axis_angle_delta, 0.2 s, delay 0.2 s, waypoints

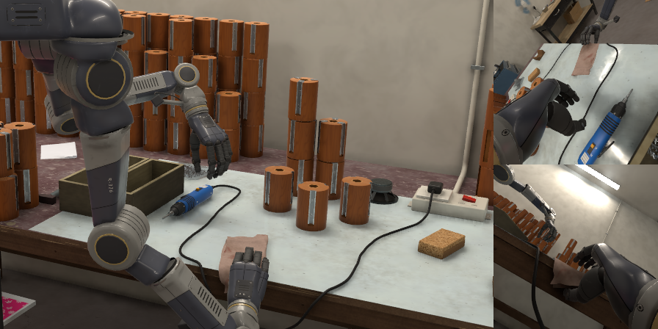R 425 -67 -5, 47 81 -35, 18 30 94, 60, tips 15 9 124, 21 85 126, 4 84 125, -12 85 122, -28 85 110. L 470 294 112, 0 0 -100, -29 96 0, 40, tips 15 -19 125, 21 -74 126, 4 -74 125, -12 -75 122, -28 -77 109. Camera -196 -1437 718, 39 87 -30, 92 -40 4

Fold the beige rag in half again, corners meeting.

right position: 0.0 0.0 0.5; rotation: -0.16 -0.11 -0.98 0.3; gripper: 3.9; thumb: 0.0 1.2 0.0; index: 0.0 -1.1 0.0; middle: 0.0 -1.2 0.0; ring: 0.0 -1.2 0.0; little: 0.0 -1.0 -0.1
left position: 0.0 0.0 -0.1; rotation: 0.21 -0.08 0.98 0.7; gripper: 4.0; thumb: 0.0 0.0 0.0; index: 0.0 0.0 0.0; middle: 0.0 0.0 0.0; little: 0.0 0.0 0.0
